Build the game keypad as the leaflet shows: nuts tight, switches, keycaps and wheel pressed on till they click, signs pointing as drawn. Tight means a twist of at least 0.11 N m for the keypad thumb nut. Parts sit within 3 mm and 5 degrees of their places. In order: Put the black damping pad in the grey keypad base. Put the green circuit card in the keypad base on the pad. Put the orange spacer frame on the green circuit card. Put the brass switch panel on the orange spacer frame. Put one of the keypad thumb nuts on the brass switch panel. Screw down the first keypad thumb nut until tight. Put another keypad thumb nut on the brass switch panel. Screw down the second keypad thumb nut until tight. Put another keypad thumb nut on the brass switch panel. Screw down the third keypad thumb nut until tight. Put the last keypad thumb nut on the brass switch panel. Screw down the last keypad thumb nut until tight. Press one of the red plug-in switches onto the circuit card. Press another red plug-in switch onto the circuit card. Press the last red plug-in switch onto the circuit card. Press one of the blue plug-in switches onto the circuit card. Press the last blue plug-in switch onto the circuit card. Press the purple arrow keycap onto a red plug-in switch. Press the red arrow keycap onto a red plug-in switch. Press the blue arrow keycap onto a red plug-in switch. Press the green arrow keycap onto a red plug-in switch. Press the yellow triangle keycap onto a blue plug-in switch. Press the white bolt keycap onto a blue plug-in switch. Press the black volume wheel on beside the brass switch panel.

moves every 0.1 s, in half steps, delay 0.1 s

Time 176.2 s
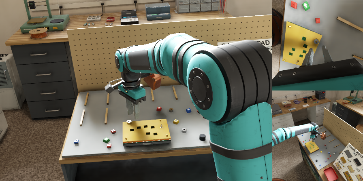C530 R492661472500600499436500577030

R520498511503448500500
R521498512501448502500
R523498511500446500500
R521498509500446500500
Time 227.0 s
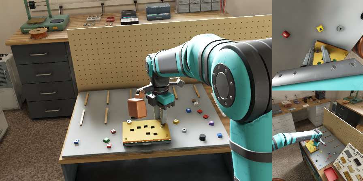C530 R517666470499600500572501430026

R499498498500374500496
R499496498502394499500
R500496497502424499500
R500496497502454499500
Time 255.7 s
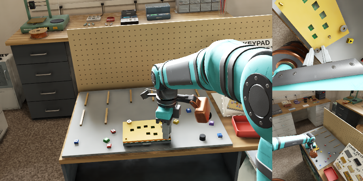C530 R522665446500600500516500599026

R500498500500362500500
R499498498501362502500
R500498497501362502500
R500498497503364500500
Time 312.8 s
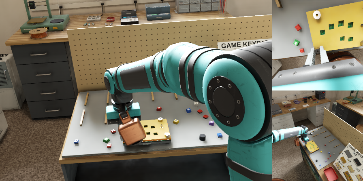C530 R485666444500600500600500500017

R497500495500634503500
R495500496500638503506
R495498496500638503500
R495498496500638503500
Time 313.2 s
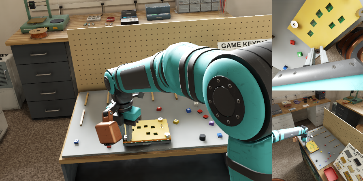C530 R485666444501600500583500444016

R496498498501638502500
R496498498501638502500
R496498498501638502500
R494498499501638502500
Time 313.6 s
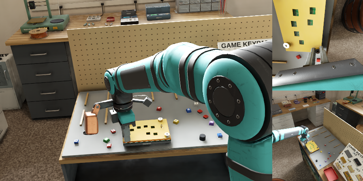C530 R485666445501600500515499401016

R494498499501638502500
R494498499501638502500
R496498501501638502500
R497498500501640502500
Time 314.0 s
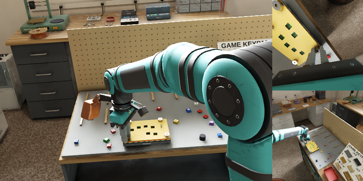C530 R485666445501600499454500411016

R497498500501640502500
R497498500503640500500
R497500500503638500500
R498500501503638500500
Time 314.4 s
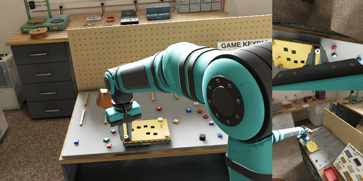C530 R485666445500600499403500474016

R498500501500638500500
R500498500500638500500
R501498502500638500500
R501498502500638500500
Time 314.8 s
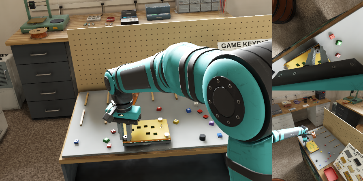C530 R485666445499600500411500545016

R503498500500638500500
R502500499500638500500
R503500498500638500500
R503500498499640498500
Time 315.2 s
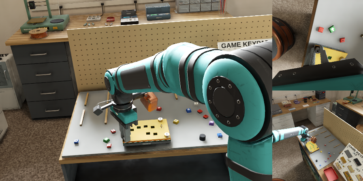C530 R485666444499600500463500593016

R503500498499640498500
R504500495499638498500
R502500496499634498500
R502502496497618500500
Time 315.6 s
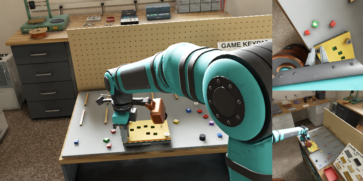C530 R485666444499600501535499594016

R504502495497596500500
R504502495498562501500
hold
hold
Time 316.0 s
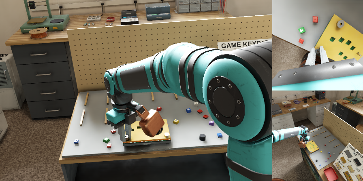C530 R485666444500600501573500568016

hold
hold
hold
R503502493497500500515
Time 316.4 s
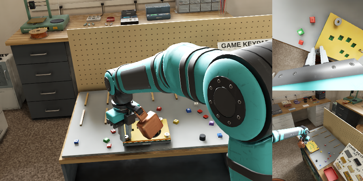C530 R485666444499600501577500564016

R503502493497500500510
hold
hold
R500498500500490500500
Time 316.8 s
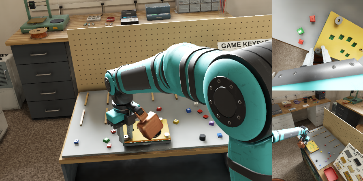C530 R485666444499600500577500564026

R500498500500470500500
R500498500500440500500
R500498500500408500500
R500498500502384499500
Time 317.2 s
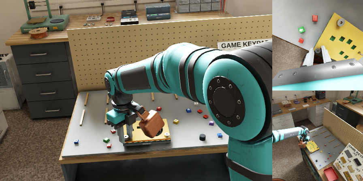C530 R485666444500600500569500572026

R500498500502370499500
R499498498503366500500
R500496497501364502500
R500496497501364502500
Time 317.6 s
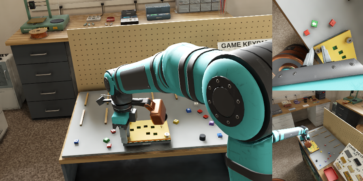C530 R485666444500600500503500600026

R502496499500362500500
R502496499502362499500
R502496499502362499500
R502496499501364502500
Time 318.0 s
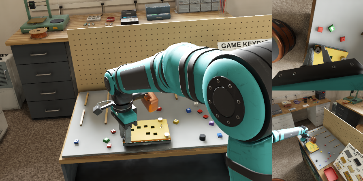C530 R485666444500600500436500576026

R502498499501364502500
R502498499501364502500
R500498497500362500500
R500496497500362500500
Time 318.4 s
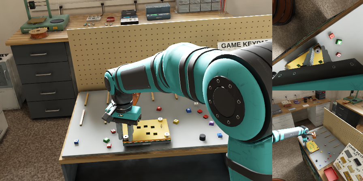C530 R485666445500600500403500523026

R500496497500362500500
R500496500501364502500
R500498500501364502500
R500498500501364502500
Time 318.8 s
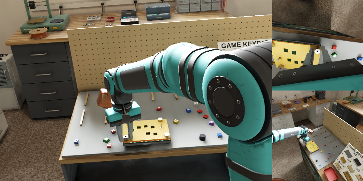C530 R484666445500600500417500444026

R502498499500364500500
R502496499500364500500
R502496499500362500500
R502496499500362500500
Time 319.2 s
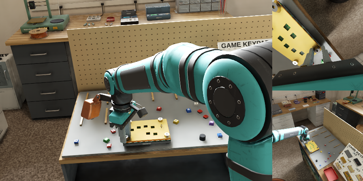C530 R484666445500600500475500403026

R502498499500362500500
R502498499500364500500
R502498499500364500500
R502498499500364500500
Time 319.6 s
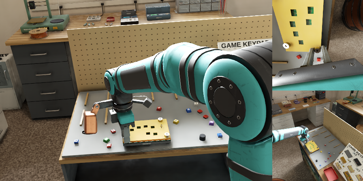C530 R484666444500600500538500408026

R500498500500362500500
R500498500500362500500
R500496500500362500500
R500496500502374499500
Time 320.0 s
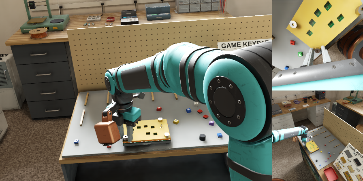C530 R484666444499600500594501465026

R502496499502394499500
R500498497502424499500
R500498497499456498500
hold
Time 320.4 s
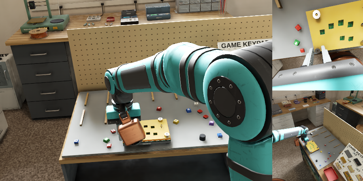C530 R485666444499600500598501519026

hold
R502498499500498500500
hold
hold
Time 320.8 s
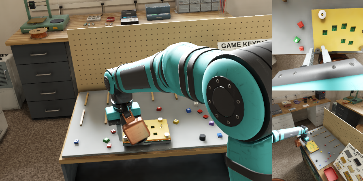C530 R485666444500600500597500525026

hold
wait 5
R500498500500500500496
hold
R502498499
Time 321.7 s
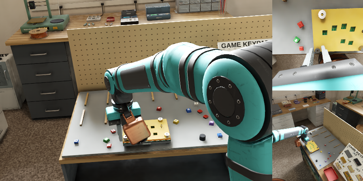C530 R485666444500600500597500525022

R502498499
hold
hold
R502498499500500500496
hold
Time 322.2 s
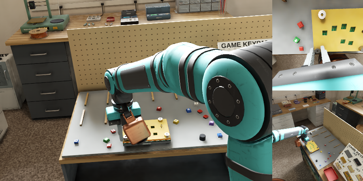C530 R485666444500600500597500525019

R502498499500500500496
hold
R502498499500500500496
hold
R502498499500502500500
R502498499500518500500
R502498499500540500500
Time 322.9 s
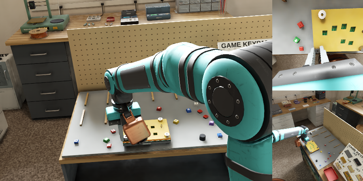C530 R485666444500600500597500523017

R502498499500574500500
R502496499500602500500
R502498499500624500500
R502498499500632500500
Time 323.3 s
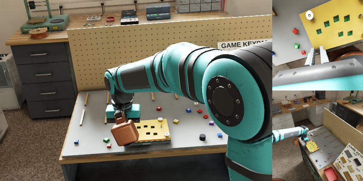C530 R485666444500600500598500478017

R502498499500636500500
R502498499500638500500
R502496499500638500500
R500496497500638500500
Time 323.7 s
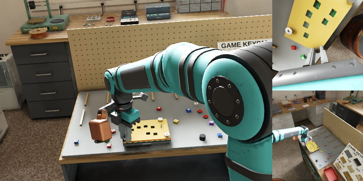C530 R484666444500600500558500419017

R500496497500636500500
R500496497500636500500
R500496497500636500500
R500496497500638500500
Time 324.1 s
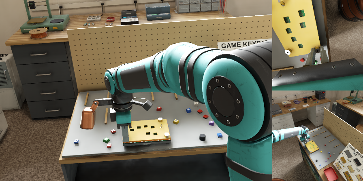C530 R484666445500600499489499401017

R500496500500638500500
R500496500500638500500
R499498498500636500500
R499498498500636500500
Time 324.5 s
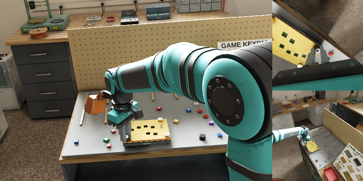C530 R485666445499600499425499433017

R499498498502636499500
R499498498502638499500
R500498500500638500500
R502498499500638500500
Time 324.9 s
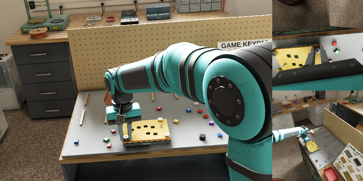C530 R485666445500600500400500491017

R502498499500636500500
R502498499500636500500
R502498499500636500500
R502498499500638500500
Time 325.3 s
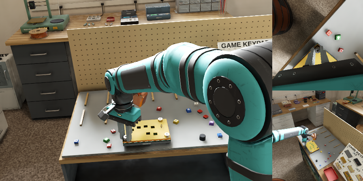C530 R485666445499600500425499567017

R500498500500638500500
R500498500497638500500
R500498500498636501500
R500498500498636501500
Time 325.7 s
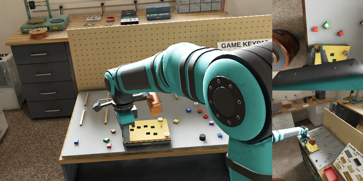C530 R485666444499600500489500599017

R500498500500636500500
R500498500500636500500
R500498500500620500500
R500498500498598501500
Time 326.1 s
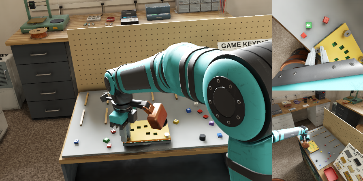C530 R485666444500600501550500587017

R500498500498564501500
hold
hold
hold
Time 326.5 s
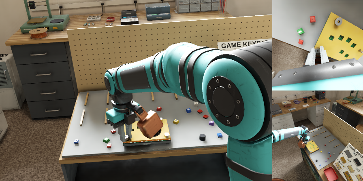C530 R485666444500600500577500563017

hold
hold
R500498500500500500514
R500498500500500500509
hold
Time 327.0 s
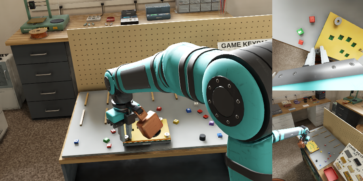C530 R485666444500600500578500563028

R502496499
R502496499502490499500
R502496499502470499500
R500498497500442500500
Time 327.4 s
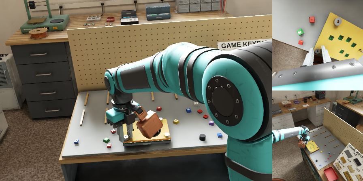C530 R485666444500600500577500563026

R500498497500410500500
R500498497501386502500
R500496497501372502500
R499496496501366502500
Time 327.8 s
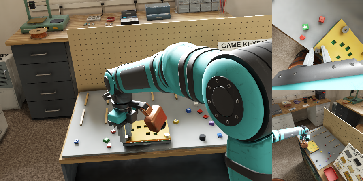C530 R485666444500600500547500588026

R500496497502364499500
R499498498502364499500
R502498499502364499500
R502500499500362500500
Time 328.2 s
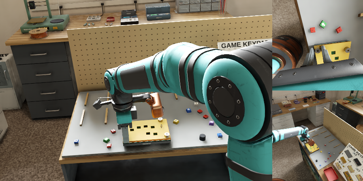C530 R485666444500600500469500595026

R502498499501362502500
R502498499501362502500
R500498497501364502500
R500498497501364502500
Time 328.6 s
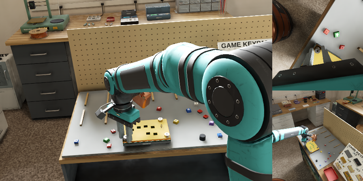C530 R485666445500600500413500550026

R502498499501364502500
R502498499501364502500
R503496500500362500500
R502496499502362499500
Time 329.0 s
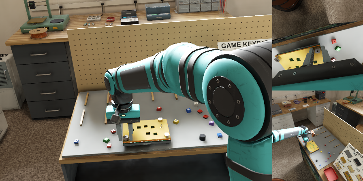C530 R485666445499600500402499480026

R502496499500362500500
R502496499501364502500
R502498499501364502500
R502498499501364502500
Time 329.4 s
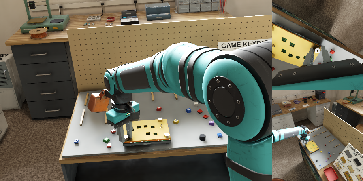C530 R485666445500600500441500419026

R500498497500362500500
R499498498500362500500
R499498498500362500500
R500498500500364500500
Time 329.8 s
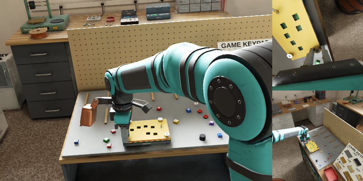C530 R484666444500600500510500400026

R500498500500364500500
R500496500500364500500
R502496499500364500500
R502496499502362499500
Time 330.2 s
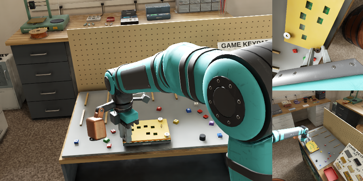C530 R484666444499600500574501432026

R502498499502362499500
R499498498502372499496
R499498498499392498500
R499498498499420498500
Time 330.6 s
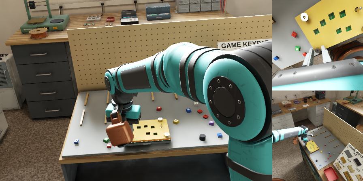C530 R484666444499600500600501497022

R500496500500452500500
hold
R502496499
hold
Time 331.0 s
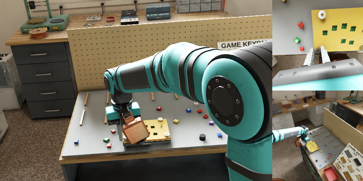C530 R484666444499600500597501524022

hold
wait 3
R502498499500500500496
hold
R502498499500500500496
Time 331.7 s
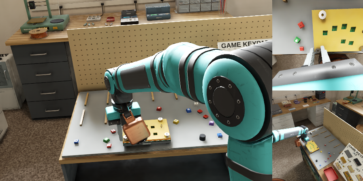C530 R485666444499600500597501525018

R499498498
R499498498500500500496
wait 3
R499498498500510500500
R499498498500528500500
